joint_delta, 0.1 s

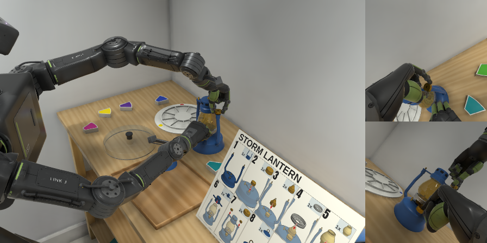R joints 61 -2 -75 55 -160 5 -142, 621 213 68, 43 55 -72, 45 56 70, 0, tips 21 44 81, 17 49 125, 6 44 74, -10 40 66, -22 38 60. L joints 101 21 -100 58 67 -79 75, 679 200 186, 0 0 -100, -82 -57 0, 1, tips 3 -34 124, 27 -57 125, 7 -44 73, -10 -41 65, -22 -40 59. Torso joints 361. Base. Camera 483 -962 870, 5 85 -53, 100 -7 -2

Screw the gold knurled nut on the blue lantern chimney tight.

R496494490479501495499500t500500500i503484493m500500500r500499500l500501500 L499498500494500503496501t496500500i505496501m500500499r500500500l500500500 B500500500
